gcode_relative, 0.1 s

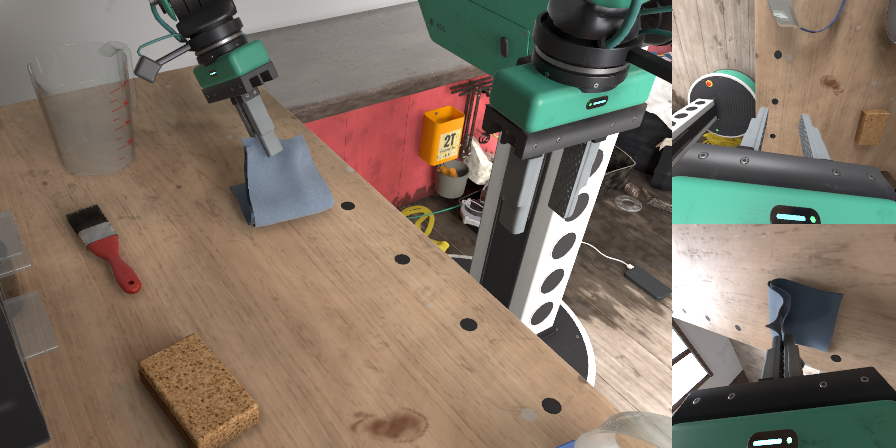R 513 66 80, -22 48 -85, 10 -86 -51, 3. L 455 431 204, -1 -1 -100, 100 -9 -1, 40. Camera 831 706 523, -43 -65 -62, -85 53 4

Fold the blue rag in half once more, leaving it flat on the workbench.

T1 G91 G1 X0.3 Y-2.5 Z-2.2 A1.0 B0.2 C0.2 S0.0
T2 G91 G1 X0.0 Y-0.1 Z0.0
